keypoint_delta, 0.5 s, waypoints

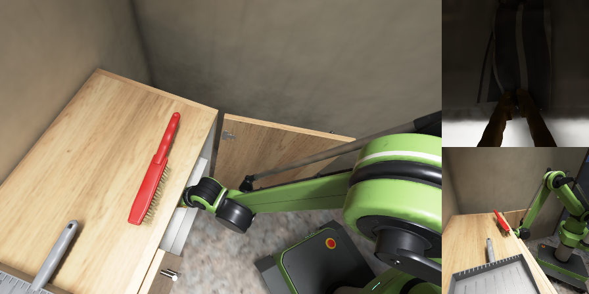R -104 914 208, -48 87 9, 18 -1 98, 2. Camera 1384, 8 90 44, 100 -9 0

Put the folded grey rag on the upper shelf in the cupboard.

R503489493488494497491495506
